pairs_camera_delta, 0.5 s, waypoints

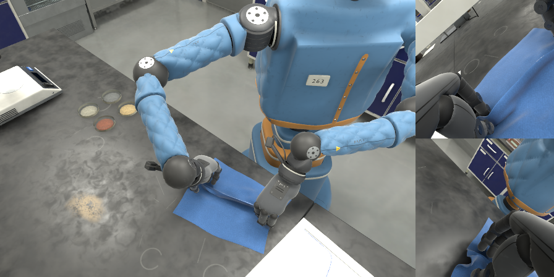R -21 126 839, 1 66 75, 50 -65 57, 28, tips 17 25 124, 26 69 125, 6 69 125, -14 68 121. L 147 202 780, -1 68 74, 63 -56 53, 0, tips 16 -39 122, 24 -51 125, 6 -50 124, -13 -48 121. Camera 738, -1 -66 -75

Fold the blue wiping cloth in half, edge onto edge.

R: position x=+0 y=+8 z=+8 rotation rx=+0.0 ry=+0.5 rz=+0.6 grip=-1 thumb thumb_x=+0 thumb_y=+1 thumb_z=+0 index index_x=+0 index_y=+0 index_z=+0 middle middle_x=+0 middle_y=+0 middle_z=+0 ring ring_x=+0 ring_y=+0 ring_z=+1 | L: position x=+1 y=+0 z=+0 rotation rx=+0.5 ry=+0.1 rz=-0.1 thumb thumb_x=+6 thumb_y=-33 thumb_z=-17 index index_x=-2 index_y=+22 index_z=-11 middle middle_x=+0 middle_y=+10 middle_z=-5 ring ring_x=+0 ring_y=+0 ring_z=+0
